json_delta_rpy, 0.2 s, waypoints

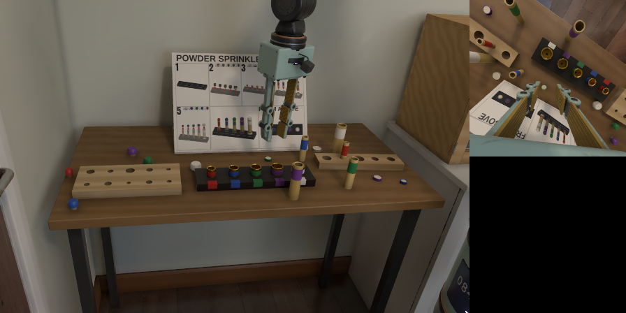R 503 -443 912, 2 0 -100, 92 40 2, 43. Base. Camera 808 509 1368, -18 -86 -48, -98 17 6

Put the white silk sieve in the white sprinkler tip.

{"arm": {"position": {"x": -50.9, "y": -24.1, "z": 6.9}, "rotation": {"roll": 0.0, "pitch": 1.4, "yaw": 6.3}}, "base": {"forward": -0.1, "left": 0.0, "turn_left": 0.0}}
